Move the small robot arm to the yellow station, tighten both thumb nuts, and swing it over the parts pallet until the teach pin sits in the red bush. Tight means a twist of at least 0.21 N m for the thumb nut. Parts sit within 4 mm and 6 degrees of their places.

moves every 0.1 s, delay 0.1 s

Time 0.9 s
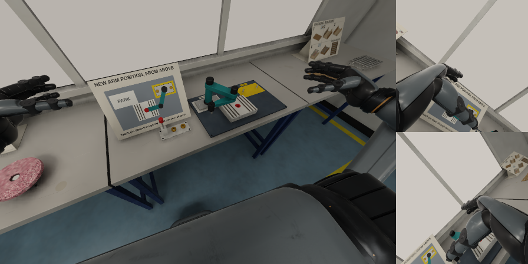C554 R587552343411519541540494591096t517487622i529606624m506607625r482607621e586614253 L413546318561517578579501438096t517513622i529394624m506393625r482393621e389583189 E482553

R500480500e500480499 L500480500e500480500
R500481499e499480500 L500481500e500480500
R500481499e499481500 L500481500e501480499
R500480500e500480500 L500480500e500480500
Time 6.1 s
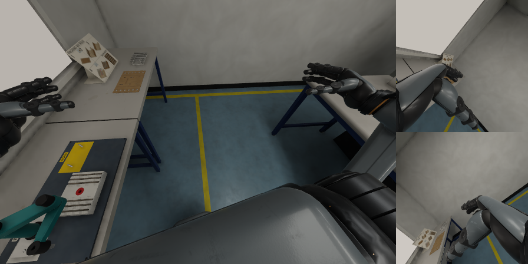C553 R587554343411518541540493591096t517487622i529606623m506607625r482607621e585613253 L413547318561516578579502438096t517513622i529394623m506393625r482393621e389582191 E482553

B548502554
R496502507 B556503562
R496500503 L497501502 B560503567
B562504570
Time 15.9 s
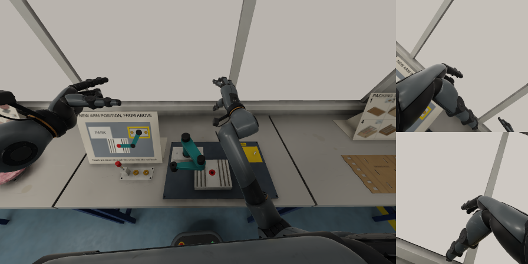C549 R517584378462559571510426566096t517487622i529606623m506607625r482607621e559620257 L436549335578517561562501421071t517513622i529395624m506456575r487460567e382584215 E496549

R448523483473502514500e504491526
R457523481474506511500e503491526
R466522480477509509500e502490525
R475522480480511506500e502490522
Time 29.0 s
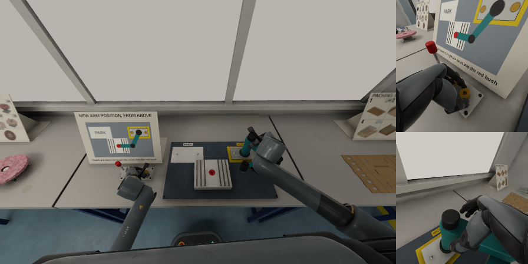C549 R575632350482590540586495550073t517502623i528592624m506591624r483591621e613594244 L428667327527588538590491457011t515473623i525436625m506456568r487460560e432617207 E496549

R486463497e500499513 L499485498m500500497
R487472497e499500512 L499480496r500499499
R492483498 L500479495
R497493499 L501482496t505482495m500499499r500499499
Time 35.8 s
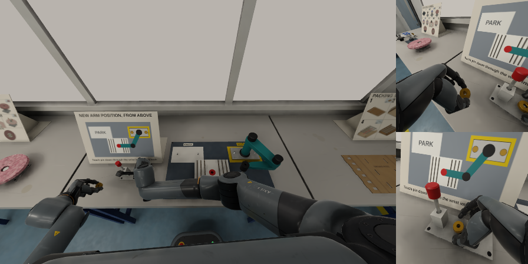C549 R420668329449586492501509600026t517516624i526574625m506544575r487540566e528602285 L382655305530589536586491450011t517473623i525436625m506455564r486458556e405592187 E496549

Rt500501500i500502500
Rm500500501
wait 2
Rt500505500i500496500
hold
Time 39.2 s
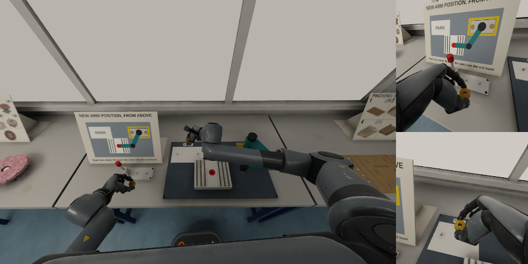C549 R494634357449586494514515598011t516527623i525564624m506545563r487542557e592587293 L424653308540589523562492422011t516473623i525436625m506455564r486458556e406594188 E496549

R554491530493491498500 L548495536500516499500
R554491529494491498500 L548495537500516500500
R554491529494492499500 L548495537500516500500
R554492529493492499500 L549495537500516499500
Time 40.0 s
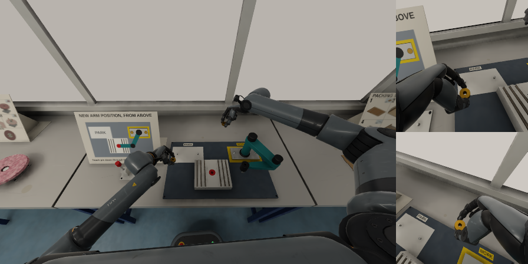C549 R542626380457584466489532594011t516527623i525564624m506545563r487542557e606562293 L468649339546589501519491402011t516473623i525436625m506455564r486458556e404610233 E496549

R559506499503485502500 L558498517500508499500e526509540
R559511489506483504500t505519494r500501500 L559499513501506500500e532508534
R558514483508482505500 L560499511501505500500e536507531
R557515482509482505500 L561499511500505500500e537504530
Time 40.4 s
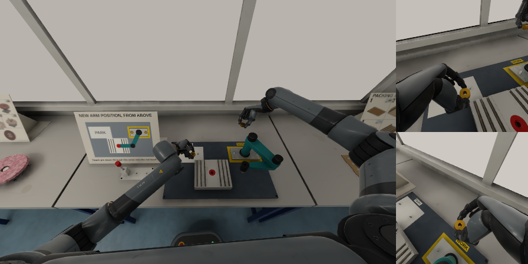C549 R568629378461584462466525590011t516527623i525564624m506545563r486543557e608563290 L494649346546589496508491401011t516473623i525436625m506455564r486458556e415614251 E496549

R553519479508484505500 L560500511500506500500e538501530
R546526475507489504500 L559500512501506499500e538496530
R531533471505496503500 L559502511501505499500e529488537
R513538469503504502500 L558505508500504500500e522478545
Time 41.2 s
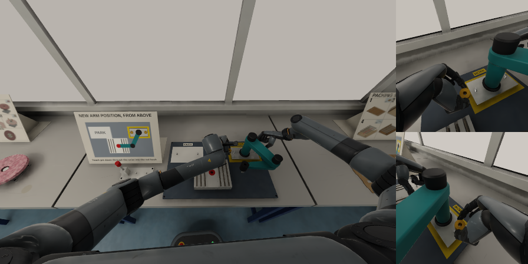C549 R590653358458586470455509589011t517528623i525565624m506545563r486543557e616572274 L541652354545589490495491401011t516473623i525436625m506455564r486458556e444606281 E496549

R495508496 L519508502
R497503498 L513506501
L508503501501500500500
L503501500
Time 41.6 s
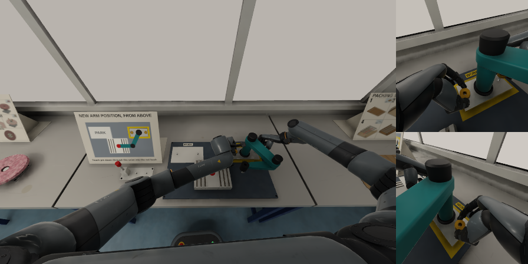C549 R588658356458586470456509589011t517528623i525565624m506545563r486543557e616573273 L551656355546588490495491401011t516473623i525436625m506455564r486458556e454604282 E496549

hold
hold
hold
hold
R499503501 L500501504e500497505
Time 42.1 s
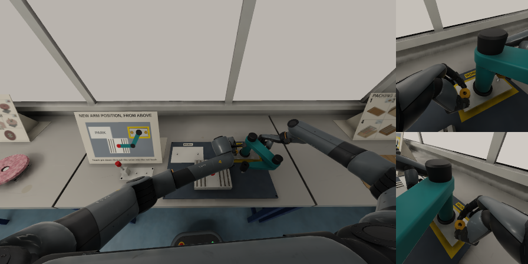C549 R588657356458586470456509589011t517528623i525565624m506545563r486543557e616573273 L552657355545589490495491400011t516473623i525436625m506455564r486458556e455604282 E496549

R498506501 L500503508e501493508
R499507501 L500505508e501493507
R500507501 L500506505e501495505
R500506500 L499506502e500496504
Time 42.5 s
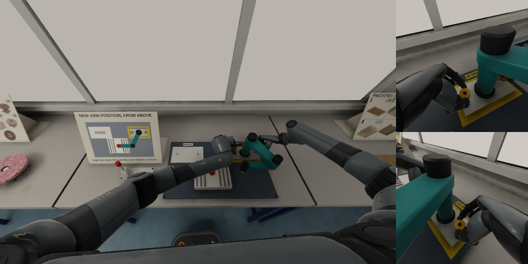C549 R588660357458586470456509589011t517528623i525565624m506545563r486543557e615575273 L552658358545589490495491401011t516473623i525436625m506455564r486458556e456602284 E496549

R500504499 L500507499e499496503
R500502499 L500507499e499497503
L499505500e499497503
hold
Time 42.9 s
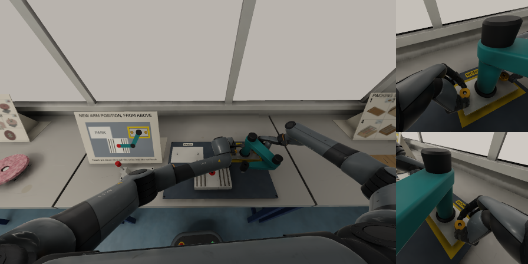C549 R587662357458586470456509589011t517527623i525565625m506545563r486543557e614576274 L552661358546588490495492400011t516473623i525435625m506455564r486458556e456600286 E496549

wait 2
Rt502509498i499491497 Lt502491498i499509497
Rt500499500i500499500 Lt499500500i500501500
Ri500501500 Lt500501500i500499500
Rt500498500i500501500 Lt500502500i500499500
Rt500498500i500502500 Lt500502500i500498500
Rt500498500 L500501500t500502500i500498500
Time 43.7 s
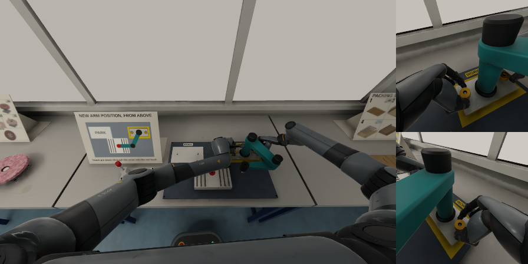C549 R588662357458586470456509589014t517525623i525567625m506545563r486543557e614576274 L552662358546588490495492400014t516475623i525433625m506455564r486458556e456600287 E496549

hold
Lm500501503r500501502
Li500499500m500501507r500501505
Lm500502507r500500506
Lm500500507r500501506
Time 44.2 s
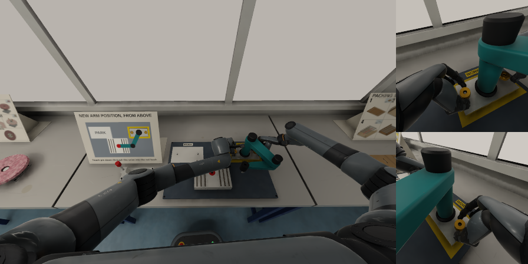C549 R588662357458586470456509589016t517524623i525568625m506545563r486543557e614576274 L552662358545589490495492400016t516476623i526431625m506456566r487459558e456600286 E496549

Rm500500501 Lt501501500m500500505r500501505
Rt500499500i500501500m500499505r500498504 Lr500501504
R497499499m500498507r500499505 L504499498
R493497496500501500500m500499509r500499505 L510498496500499500500e505495505
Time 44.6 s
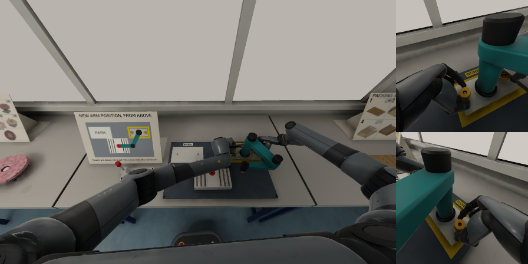C549 R588662357458586470456509589016t517524623i525569625m506544564r486543557e614576274 L552662358545589490495492400017t517477623i526430625m506456574r487460565e456600286 E496549

R495497490r500499506 L513498501500498500500e510488510
R501499485m500501505 L511499511e515484511
R512500492r500499504 L497499515e503483514
R523500507500500500500 L476500512e478489514
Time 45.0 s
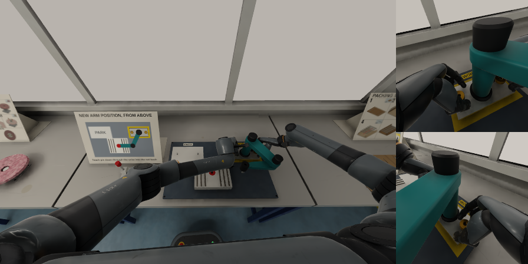C549 R586661353458586470457510590016t517523623i526569625m506543573r487541565e617574271 L557661360546589491497492400017t517477623i526430625m506456574r487459566e461595290 E496549

R519500521 L467501500e462500507
R501501530i499489498 L472501482t496492499e460509498
R480501521i499491498 L498500471
R472499498i500498500 L524500478t499498500
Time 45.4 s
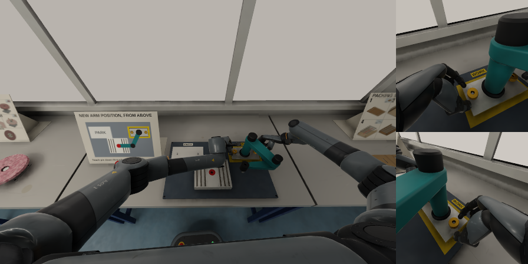C549 R591661360458586470456509590017t517523623i526571625m506544575r487540566e613577277 L547661358546588491497492400019t517479623i526430625m506456574r487459566e448595292 E496549

R480499478i500501500 L533499497
R497502468t509509501i500502501 L530500514i499508499e537484507
R519501480t507510500 L501500527t501501500i500507499e516481513
R527500503t502503500 L474499522i500501500e484490511
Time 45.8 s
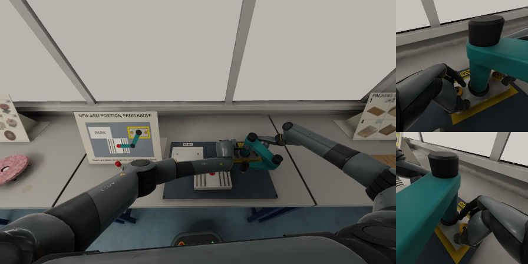C549 R585661354458586470456510589019t516521624i526569625m506544575r487540566e616575272 L556661358546589491497492400017t516477623i526429625m506456574r487459566e458593293 E496549

R519501521t499500500 L466501503
R500501529i499488498 L473501482t498493499
R480500520 L500500470
R474499497i500499500e504495497 L525499477t500498500
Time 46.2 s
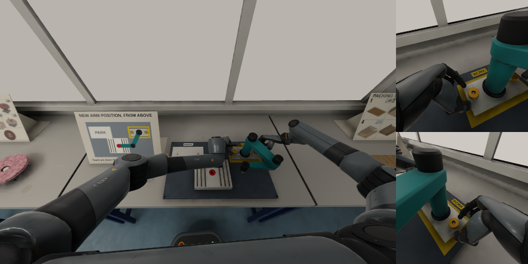C549 R592661358458586471457509590017t518524624i526572625m506544575r487540566e613578277 L547661360546589491497492400020t517480624i526431625m506456574r487459566e448593294 E496549

R480500479 L533498497
R497502469t509509500 L529499515i499508499e539488503
R518500479t507510499 L501500527i499508499e518482511
R527500502t502502500 L475500521i500502499e485488513
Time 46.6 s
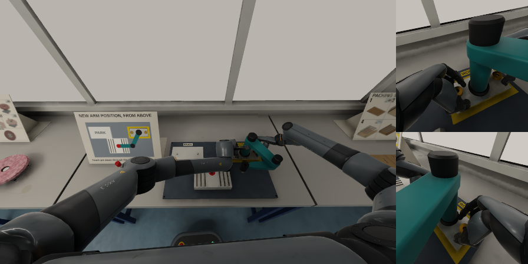C549 R585661354458586470456510589019t516521624i526570625m506544575r487540566e616575272 L556661358546589491497491400017t517477623i526429625m506456574r487459566e458592294 E496549

R518501521t499500500 L467501503
R500500530i499490498 L473501482t497494499i500499500
R480500520t499499500i499493499 L499500471
R473499497i500499500 L525499478
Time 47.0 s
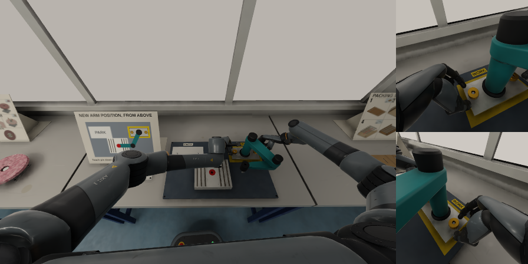C549 R591661360458586470456509590017t517524624i526570625m506544575r487540566e613577276 L547661358546588491497492400018t517478624i526431624m506456574r487459566e448590296 E496549

R481500478 L533498497
R497502469t509510500e516489477 L529499514e538489502
R519501480t506510499 L501500527i499508499e519481510
R527501502t501503500 L475499522t501500500i500502500e487486512
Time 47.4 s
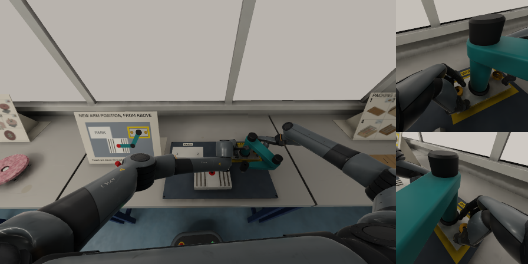C549 R585661354458586470456510589019t516521624i526569625m506544575r487540566e616575272 L556661358546589491497491400018t516477623i526429625m506456574r487459566e457590295 E496549

R518501521t499500500 L467501503i500500501e466498507
R500500529i499490498 L473501482t498493499i500499500e462506501
R480500520t499499500i499493499 L500500471e483508497
R474499498i500499500 L525499478t500499500e514505495
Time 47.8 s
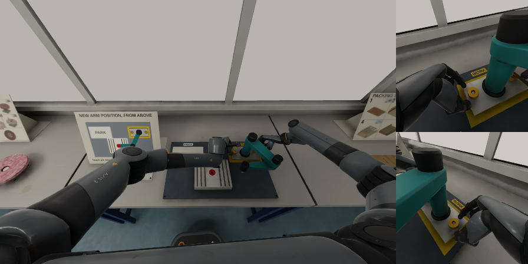C549 R592661358458586471457509590017t517524623i526572625m506544575r487540566e613577277 L548661360546589491497492400019t517479624i526431625m506456574r487459566e448588298 E496549

R481500478 L533499496
R497502468t509509500 L530500515
R518501479t507510500i500501500 L501500527i499508499e518489504
R527500502t502503500 L475498521i500502500e485490510
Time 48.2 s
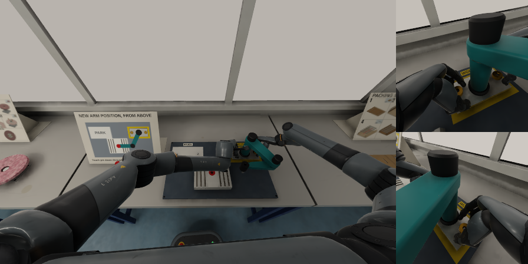C549 R585661354458586470456510589019t516521624i526569625m506544575r487540566e616575272 L556662358546589491497492400018t517477624i526429625m506456574r487459566e458588296 E496549

R519500521t499500500 L467500503e466498507
R501500530i499488498 L474501482t498493499i500499500e463501504
R480501520i499492499 L500500470e483502500
R473500497i500498500 L524499478t500499500e514503497
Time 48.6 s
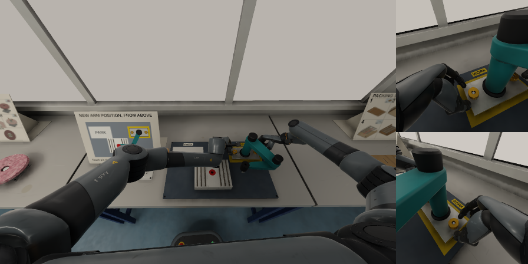C549 R591661360458586470456509590017t517524624i526571625m506544575r487540566e613577277 L547661358546588491497492400018t517478624i526431625m506456574r487459566e448586298 E496549

R480499478i500501501 L533499497
R497502468t509509500i500502500 L530500514i499507500
R519501480t507510500i500501500 L502500527i499508499e519490503
R527500502t502502500 L475499521i500502500e487490509
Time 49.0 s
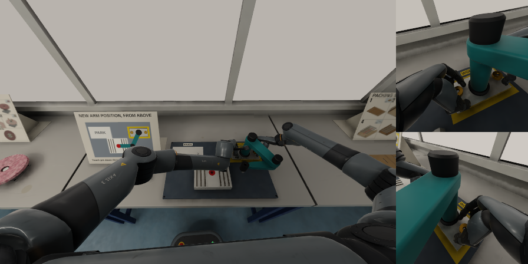C549 R585661354458586470456510589019t516521624i526569625m506544575r487540566e616575272 L556662358546588491497492400018t517477624i526429625m506456574r487459566e458586298 E496549

R519500521t499500500 L466500503e466497507
R501501530t498498500i499489499 L473501482t498493499i500499500e463503503
R480501520i499492499 L500501470
R473499497i500498500 L525499478t500499500
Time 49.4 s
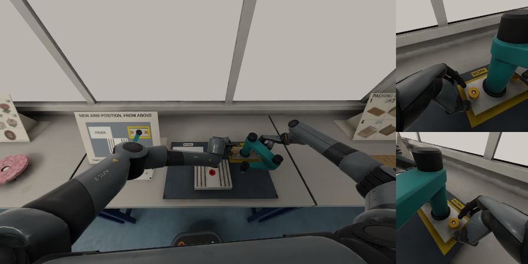C549 R592661358458586471457509590018t518524624i526572625m506544575r487540566e612578277 L547662360546588492497492400019t517479624i526431625m506456574r487459566e448585300 E496549

R481499478t503505500i500501500 L533499497
R497502468t509510500e517489477 L530499514
R519501479t506510499 L502500527i499508499
R527500502t501503500 L476499521i500502500
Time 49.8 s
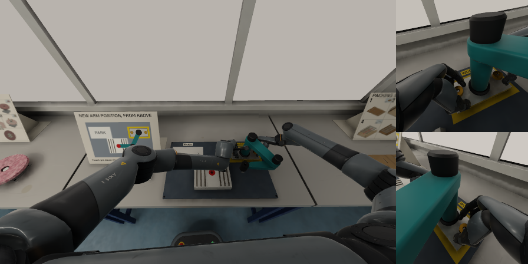C549 R585662354458586470456510589019t516521624i526569625m506544575r487540566e616575272 L556662358546588491497492400018t517477624i526429625m506456574r487459566e458586298 E496549

R519500521t499500500 L467500502e466498507
R501500530t499498500i499488498 L474501482t497493499i500499500e463501504
R481500520i499492499 L500501471t499495499
R473500498i500498500 L525499478t500499499
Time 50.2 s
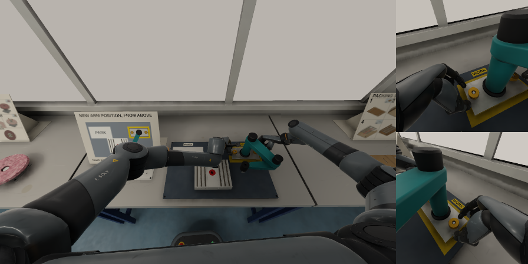C549 R591662360458586470456509590017t517524624i526571625m506544575r487540566e612578277 L547662358546588491497492400018t517478624i526431625m506456574r487459566e448585299 E496549

R480500479i500501500 L533498497
R497501468t508510500 L530499515t500501500i499507500
R519500479t506511500i500501500 L502500527i499508499
R527501502t501503500e498500504 L475499520i500502500e486493507
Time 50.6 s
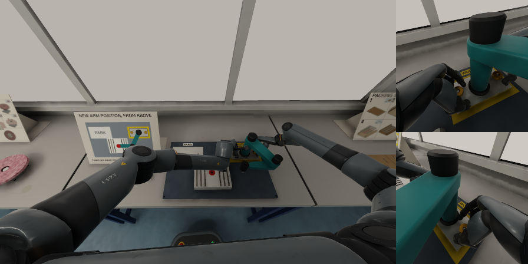C549 R585661354458586470456510589019t516521623i526569625m506544575r487540566e616575272 L556662358546588491497492400018t517477623i526429625m506456574r487459566e458586298 E496549

R518501521t499500500 L467500502
R501501530i499489499 L474501483t498494499i500499500
R480500520i499492499 L500501471
R474499497t500499500i500499500 L525499478
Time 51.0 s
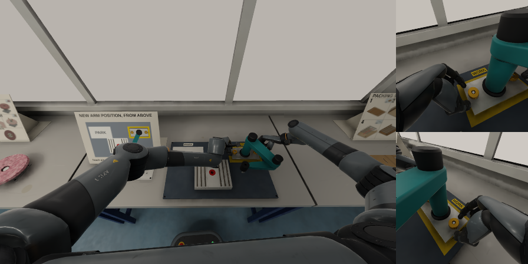C549 R591662360458586470456509590017t517524623i526570625m506544575r487540566e612578277 L547662358546588491497492400018t517478623i526431625m506456574r487459566e449585299 E496549

R479499483 L531498492
R491501480t509509500 L524499501e525496499
R506500490t507512500 L502500511i499510499
R511500501t502504500 L487500511i500503500
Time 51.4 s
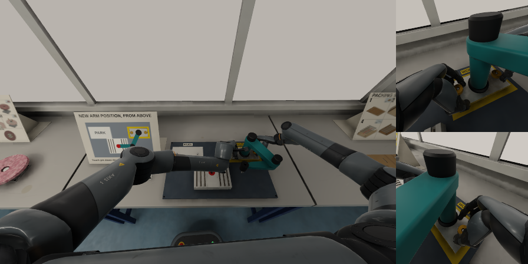C549 R583662357458586470456510589022t515518624i526569625m506544575r487540566e614576274 L555662354546588491497492400019t516477623i526426625m506456574r487459566e455586298 E496549

R507501505t499500500 L486501506i500501500
R504500503 Li500499500
hold
hold
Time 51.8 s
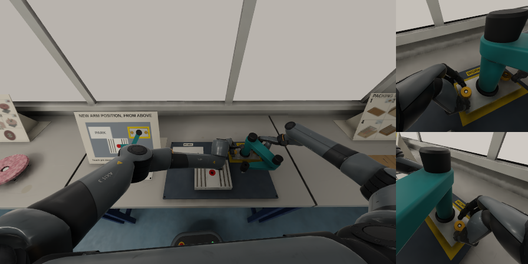C549 R588662357458586470457510590017t517523624i526569625m506544575r487540566e615577273 L552662358546588491497492400017t516477623i526431625m506456574r487459566e454586298 E496549

hold
hold
R499500501 Li500501500
hold
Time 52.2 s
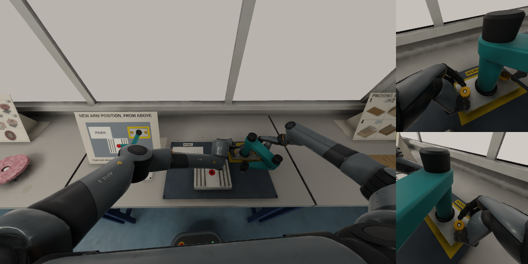C549 R588662357458586471457509590017t517523623i526569625m506544575r487540566e614577274 L552662358546588491497492400017t516477623i526430625m506456574r487459566e453586299 E496549

R499500499 L501499499
R495500496 L508499499
R491500492 L514500500
R497500487 L513500508
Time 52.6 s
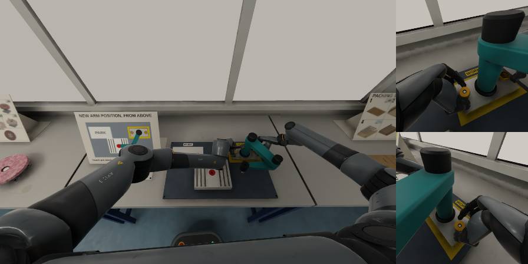C549 R587662356458586470456509590017t517523623i526569625m506544575r487540566e615577273 L553662358546588491497492400017t516477623i526430625m506456574r487459566e455586298 E496549

R507500485 L507500515
R518500499 L487500514
R523501515 L469500508e470496509
R511501527i499492499e485506524 L468501492
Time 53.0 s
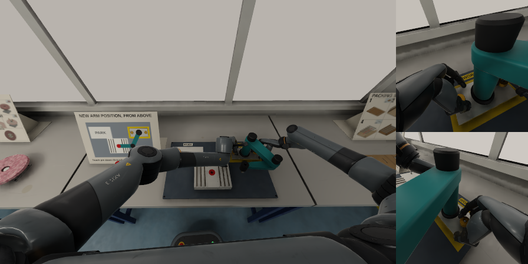C549 R588662353457586471456509589020t517523623i526576626m506544575r487540566e616576271 L555662362546588491496491400022t518482624i526430625m506456574r487459566e459586298 E496549

R489501528i499488498 L483500476t498490499
R475499511i500496499 L512500473t500497500
R475499487i500500499 L530499486
R488501472t506507500i500502500 L532499505
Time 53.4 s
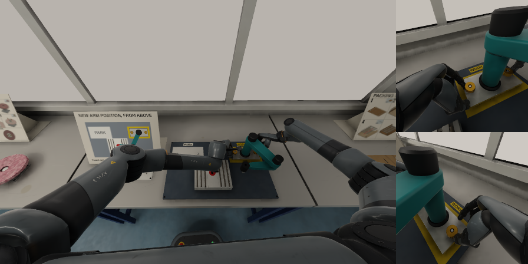C549 R589662361458586470457510590021t514519624i525568625m506544575r487540566e612577277 L548662355546588491497492400017t516477623i526430625m506456574r487459566e449586298 E496549

R507501470t510511500i500502501 L518500523t500501500i499508499
R524500490t504505500i500501501 L487500527e504491505
R524501513t500501500 L468500512
R511501527t499499500i499491499 L467501493i500499500
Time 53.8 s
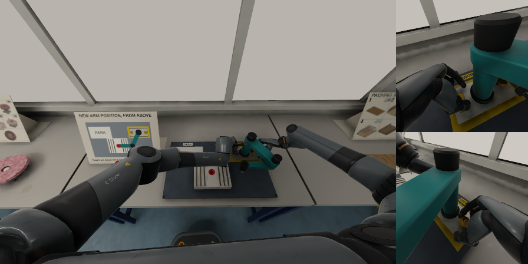C549 R587662353458586471456509589019t518523623i526575626m506544575r487540566e616575271 L556662362546588491496492400018t517478624i526430625m506456574r487459566e458585299 E496549

R489501527i499488498 L483501476t498491499i500499500
R475500510i500496499e496499508 L513500473t500497500
R475499487i500500499 L531499486
R488501473t505508500i500502501 L532499505i500503500
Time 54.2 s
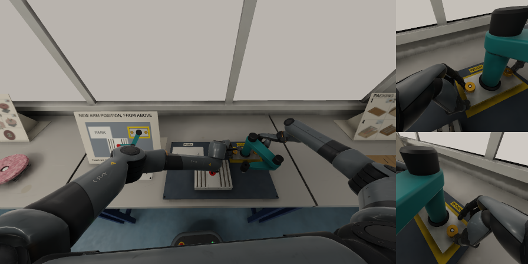C549 R588662361459586470457510590023t512516624i525568624m506544575r487540566e612577277 L549662355546589492498492400018t516477623i526428625m506456574r487459566e449587298 E496549

R508501472t507512500 L517501523i499509499e534488500
R525500490t502505500 L487500528e505486507
R524500513t500501500 L468500514i500501500e474494509
R511501527t499499500i499491498 L467501493i500499500
